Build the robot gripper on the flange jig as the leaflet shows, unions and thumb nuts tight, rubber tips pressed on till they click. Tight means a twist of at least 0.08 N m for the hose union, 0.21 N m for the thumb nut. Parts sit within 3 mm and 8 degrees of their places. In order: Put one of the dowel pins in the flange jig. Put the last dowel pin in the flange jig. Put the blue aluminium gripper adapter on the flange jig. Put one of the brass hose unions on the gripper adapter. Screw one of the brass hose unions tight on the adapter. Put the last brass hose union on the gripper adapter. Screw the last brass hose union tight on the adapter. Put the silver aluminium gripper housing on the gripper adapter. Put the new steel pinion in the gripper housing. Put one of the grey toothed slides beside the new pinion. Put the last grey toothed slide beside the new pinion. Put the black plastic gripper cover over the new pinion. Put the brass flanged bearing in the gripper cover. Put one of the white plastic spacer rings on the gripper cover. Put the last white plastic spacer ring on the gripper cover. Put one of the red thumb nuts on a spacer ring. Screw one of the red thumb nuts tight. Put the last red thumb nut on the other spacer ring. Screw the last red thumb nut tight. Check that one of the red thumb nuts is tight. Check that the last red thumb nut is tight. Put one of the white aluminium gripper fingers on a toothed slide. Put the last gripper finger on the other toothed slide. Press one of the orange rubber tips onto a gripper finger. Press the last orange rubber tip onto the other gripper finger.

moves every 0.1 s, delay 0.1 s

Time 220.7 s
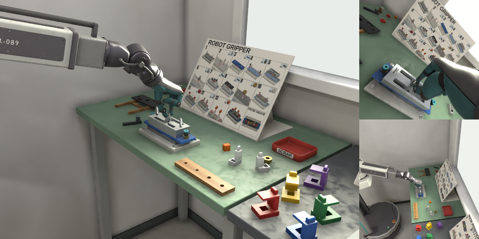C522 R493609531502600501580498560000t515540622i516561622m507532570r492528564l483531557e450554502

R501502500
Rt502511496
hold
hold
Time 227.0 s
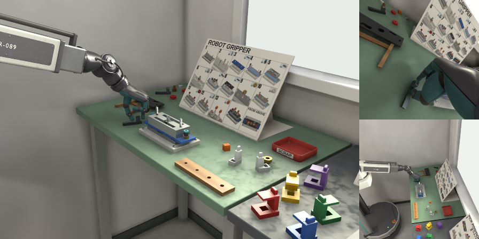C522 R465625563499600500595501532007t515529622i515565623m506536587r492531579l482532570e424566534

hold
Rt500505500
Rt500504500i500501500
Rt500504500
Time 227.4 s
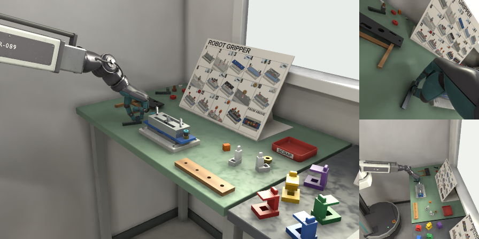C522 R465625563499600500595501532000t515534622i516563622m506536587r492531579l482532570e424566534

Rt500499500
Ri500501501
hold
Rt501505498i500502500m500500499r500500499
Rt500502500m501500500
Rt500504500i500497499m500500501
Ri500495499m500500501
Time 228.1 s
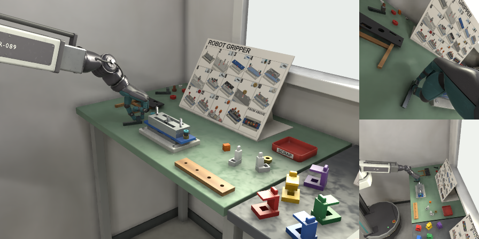C522 R465625563499600500595501532000t515537622i516564622m506536587r492531578l482532570e424566534

Rt500504500i500498500
Rt500502499i500501501m500500499
Rt501507497i501496499m500499496r500499497l501500498
Rt501510495i501490498m500498496r500499496l501499496
Rm500498496r500499496l502499496
Rm500498496r500499496l502499496
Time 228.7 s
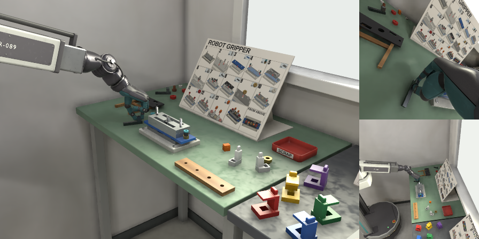C522 R465625563499600500595501532000t515539621i516563622m506535584r492530575l482531567e424566534

Rt501511497i502489498m500498496r500499496l501500496
Rm500499496r500499496l501499496
Rt501512496m500499496r500499496l501499496
Rm501499496r500499496l501500496
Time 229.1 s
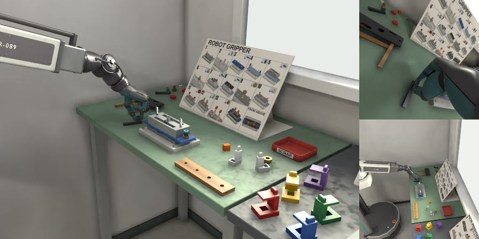C522 R465625563500600500595501532000t515538622i516562622m506533579r492529571l484530562e424566534

R500497501m501499496r500499496
R500492501m500499496r500499496
R501487501t501513495m500499496r500500496l500500498
R501484500500500499500
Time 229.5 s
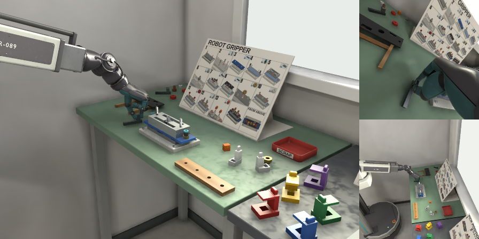C522 R465623563500600500595501532000t515538622i516562622m507532574r492528567l484531558e424564534

R501486500m500500497
hold
Rt502513495m500501498r500501498
hold
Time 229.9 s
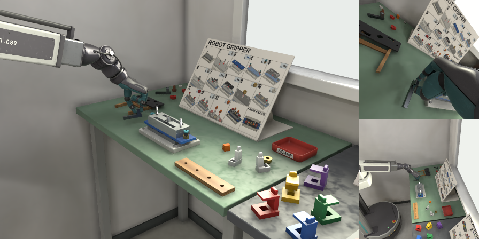C522 R465618563500600500595500532000t515538622i516562622m507532571r492528565l484530556e423561534

hold
R501490500499495501500
R502480500498489501500
R503473499497483500500
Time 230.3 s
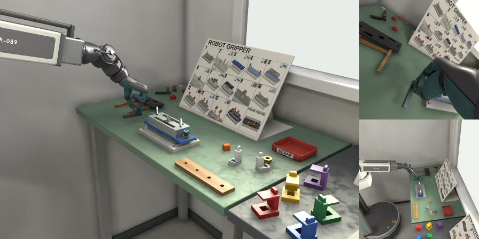C522 R465614563500600498592501539000t515538622i516562622m507533570r493529565l483530556e425557533

R504473497497478500500
R505474495496474501500
R507476493495472500500
R508480490496472499500
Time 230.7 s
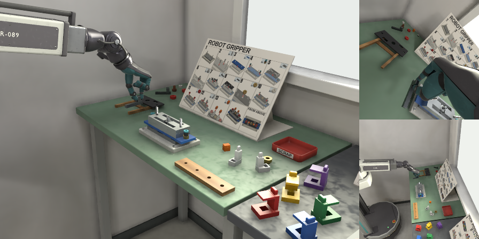C522 R467602560503600491568505573000t515538622i516562622m507533570r493529565l483530556e430547527

R509485487496472499500
R511488486496471499500
R512491485496471498500
R512494484496472498500
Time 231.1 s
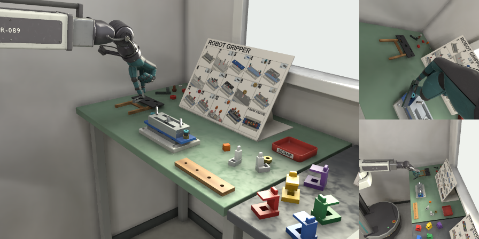C522 R471597555509599488537507592000t515538622i516562622m507533570r493529565l483530556e440542520

R512497482496471497500
R512499482496471497500
R512501481497472496500
R514502480497472496500
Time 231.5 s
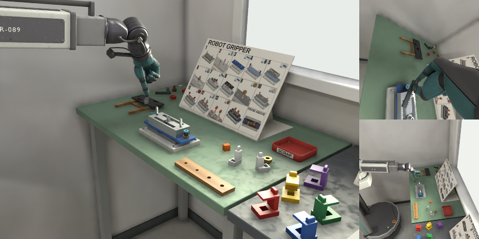C522 R476596547519598489496512599000t515538622i516562622m507533570r493529565l483530556e450541513

R514504480497473496500
R514506481498475496500
R513509482499478497500t503513495r499500498
R510513486499481498500
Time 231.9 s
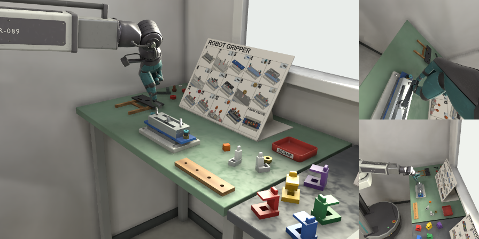C522 R482599539528596496461515591000t515538622i516562622m507533570r492529564l483530556e460543507

R506516490499484498500
R503517495499490498500
R502516498499495499500
R501510500
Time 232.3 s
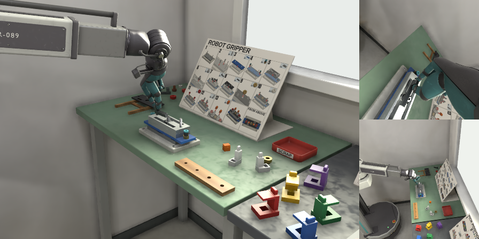C522 R484606536531595500447517583000t516538622i516562622m507533570r492529564l483530556e464548506

R500503501
R500500501
hold
hold
R500501501499496498500
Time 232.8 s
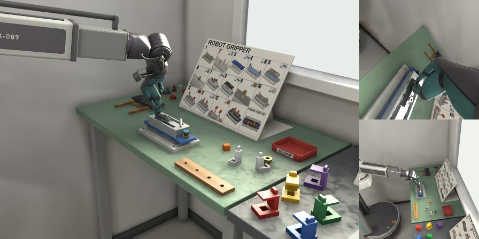C522 R484607536530595500447517583000t516538622i516562622m507533570r492529564l483530556e464549506

R499503502498492496500
R499503502499494497500
R500502501
R501502500
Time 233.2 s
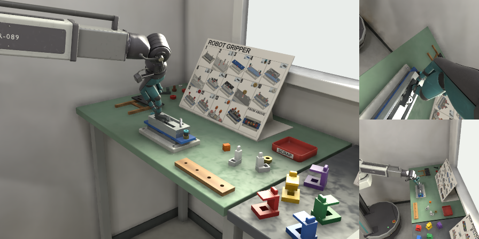C522 R484608536534594501441521578000t516538622i516562622m507533570r492529564l483530556e463550507

R500502500
hold
R499501500
R499501499
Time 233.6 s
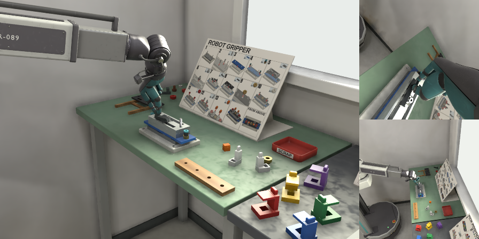C522 R484608536534594501441520578000t516538622i516562622m507533570r492529564l483530556e463550507

R499501499499500501500
R502500501496501505500
R505500503492502510500
R507501505489503514500
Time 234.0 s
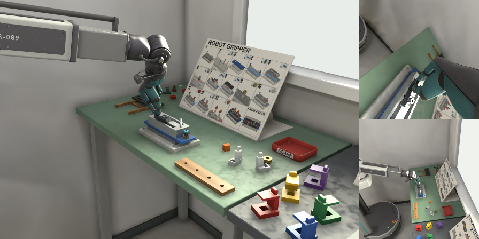C522 R484609536529596497441520578000t517538622i516562622m507533570r492529564l483530556e467550509

R507502505489503514500
R505501504493502508500
hold
R499500500500500501500
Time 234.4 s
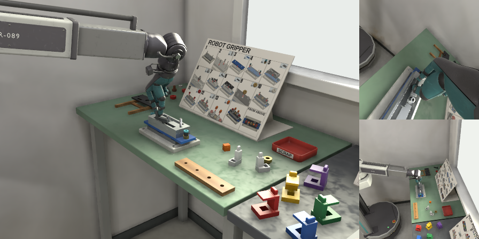C522 R485609537514598484440521578000t517538622i516562622m507533570r492529564l483530556e475551515

R500500500
hold
hold
R500501501500500502500
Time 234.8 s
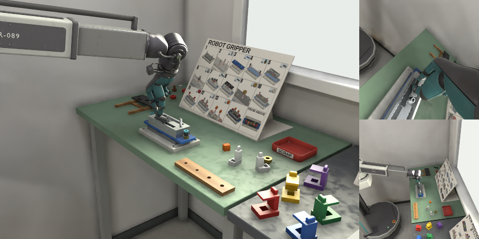C522 R485610537513598485440520578000t516538622i516562622m507533570r492529564l483530556e476551515

R501502501501499504500t500513495
R502502500502499504500
R502502499503500503500
R502502498504500503500
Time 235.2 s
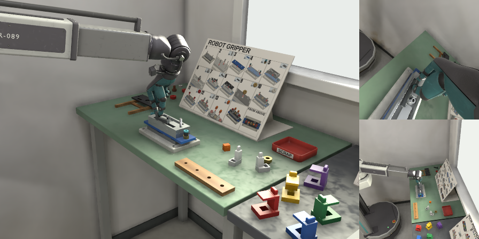C522 R485610537509599487439516577000t516538622i516562622m507533570r492529564l483530556e479552514

R502502499504500503500
R502503500503500503500
R501503500503500503500
R501502499503500503500
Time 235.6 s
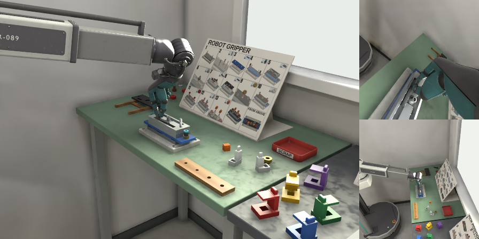C522 R486611537505600492438509578000t516538622i516562622m507533570r492529564l483530556e481555512

R501501499503500502500
hold
hold
hold
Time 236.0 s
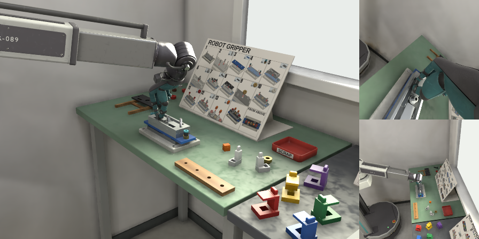C522 R486612536502600496438505578000t516538622i516562622m507533570r492529564l483530556e482556510

hold
hold
R500501501
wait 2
Rt501510496i501493498r500500499l500500501
Rt500503499i500498500l500500501
Rt500499500i500501500r499500500l501500500
Rr499500500l501500500
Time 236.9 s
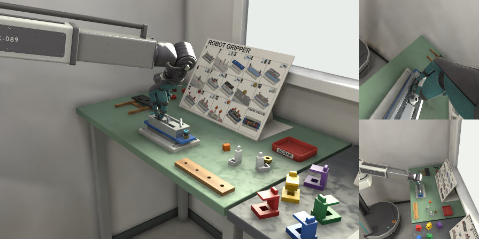C522 R486612536503600496438505578000t516536622i516563622m507533570r492529565l483530556e482556510

Rt500499500i500501500r500500499
Ri500501500r501500500
Rt500497500i500503501
Rt499491500i499506501m500500504r500500503l500500503
Rm500501506r499499505l499500508
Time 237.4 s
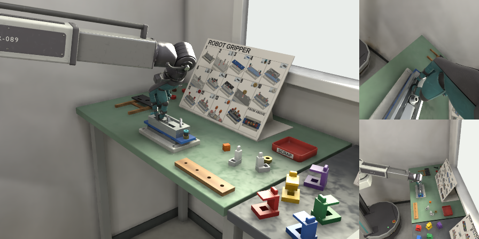C522 R486612536503600496438505578000t516534622i516565623m507533570r493529565l483530556e482556510

Ri499502500m500502511r499502508l499500506
Rm500502507r499502507l500502509
Ri500499500m499503505r500501504
R500499501m499501503r500501503l500501503
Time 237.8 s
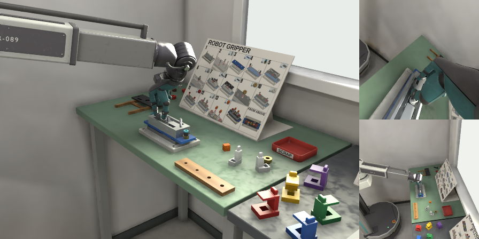C522 R486612536503600496438505578010t515527622i515569623m507535581r492530575l482531566e482556510

R500493501m500501503r500501503l500501502
R500487500l500501502
R500484500m500501504l500501503
R500484500
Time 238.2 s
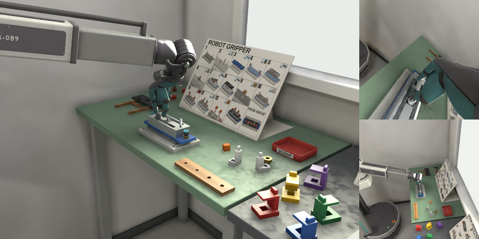C522 R486608536503600496438505578010t515527622i515568623m507536584r492531578l482532569e482552510

R501489501
R501496501l500500501
hold
hold
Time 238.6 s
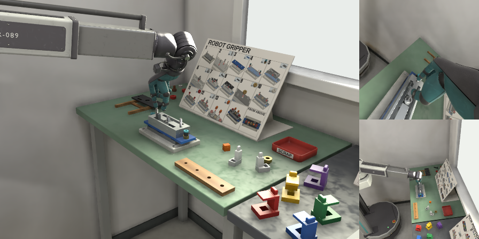C522 R486604537503600496438505578011t515527622i515568623m506537587r491531578l482532570e482549510

R500491500
R500483500
R500487500
hold
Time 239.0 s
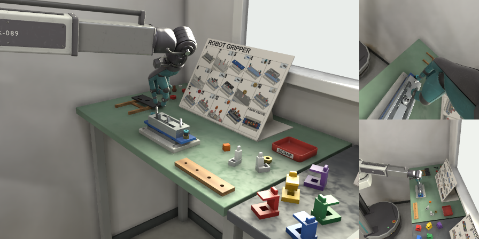C522 R486600536503600496438505578011t515527622i515568623m506537587r492531578l482532570e482545510

R501500501
hold
B501501500
R500500500 B508505500
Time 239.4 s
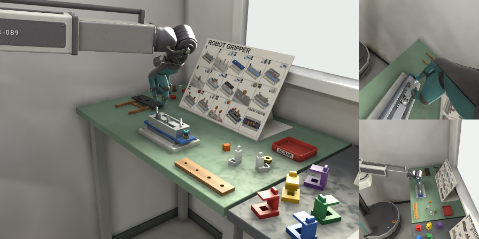C522 R486600537503600496438505578011t515527622i515568623m506537587r492531578l482532570e482545510

B520511500
B529516500
B528517500
B518511500
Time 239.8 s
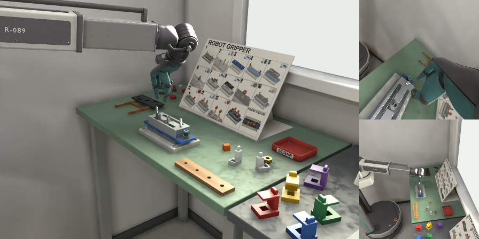C522 R488600549502600495438505578011t515527622i515568623m506537587r491531578l482532570e483545522

hold
hold
hold
hold
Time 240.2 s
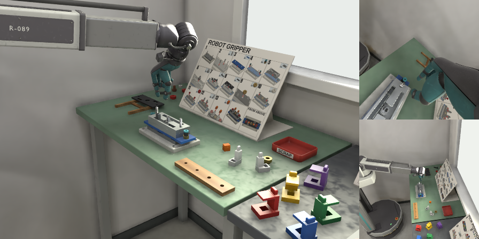C522 R487600550503600496438505578011t515527622i515568623m506537587r492531578l482532570e483545524

hold
hold
hold
R501500513499505501500
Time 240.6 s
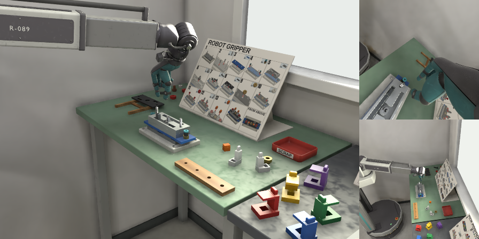C522 R487600550503600496438505578011t515527622i515568623m506537587r492531578l482532570e483545524

R501501526499510502500
R502502538498516504500
R502503544498521505500
R502502546498525505500
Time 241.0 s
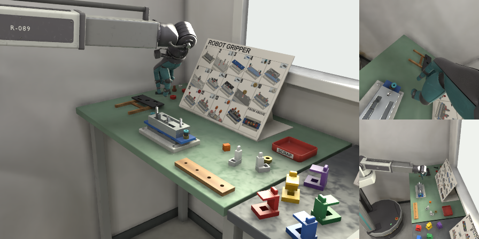C522 R488601567495600493461505592011t515527622i515568623m506537587r492531578l482532570e483546534

R502501544499527506500
R502501542500528506500
R503503540500528506500
R502503538501529506500
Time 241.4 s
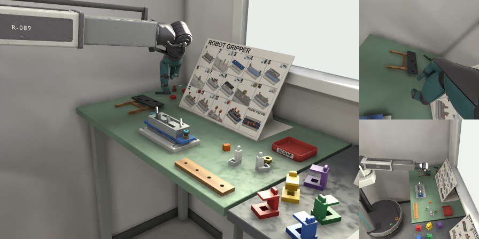C522 R488601583484599495495504600011t515527622i515568623m506537587r492531578l482532570e480548545

R502502535502529506500
R502502534503528506500
R503502534503528506500
R502502533504528505500
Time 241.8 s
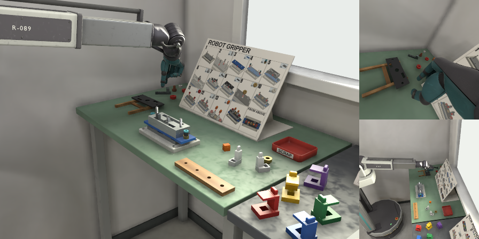C522 R489602598474596506535504594011t515527622i515568623m506537587r492531578l482532570e475550554

R501502533504528505500
R501502533505528505500
R501502534505528504500
R500502534506528503500
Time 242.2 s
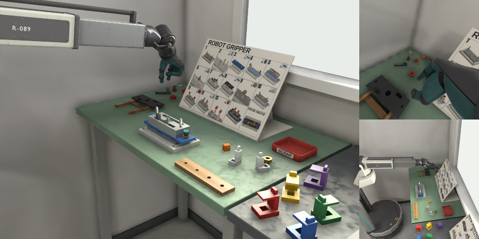C522 R490603613473593523569503572011t515527622i515568623m506537587r492531578l482532570e467552564

R499502535506529503500
R499502537506529503500
R499502540506528502500
R499503541506526501500
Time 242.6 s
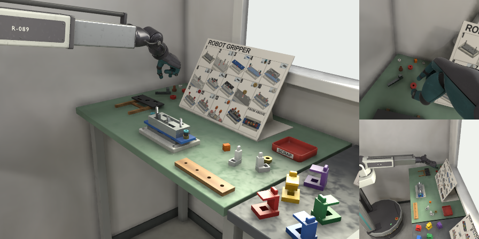C522 R490604629482590540593502538011t515527622i515568623m506537587r492531578l482532570e457555578

R499505540506524500500
R499508538506522500500
R499512534505519499500
R500518523503513499500
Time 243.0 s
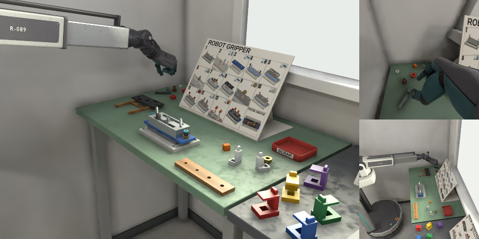C522 R490607646496586551600501507011t515527622i515568623m506537587r492531578l482532570e450561596

R501520512502508499500
R502514504
hold
hold
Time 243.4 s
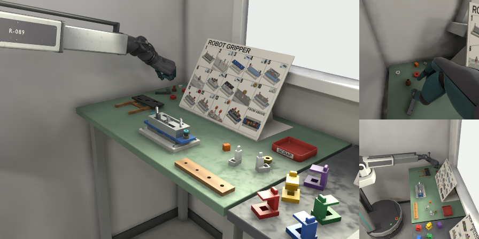C522 R490613649500585553600500500011t515527622i515568623m506537587r492531578l482532570e448566600

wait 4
R501499499
hold
hold
hold
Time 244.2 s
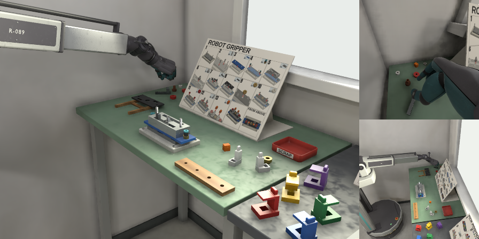C522 R490612649500585553600500500011t515527622i515568623m506537587r492531578l482532570e448566600

R501511500
R502521500500501501500
R502523500
R501521499
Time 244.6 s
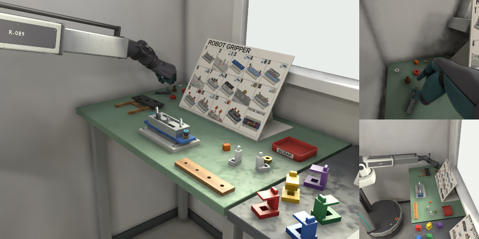C522 R491619649500585553600501499011t515527622i515568623m506537587r492531578l482532570e449572600

R501517499
R500513500
R500507500
hold
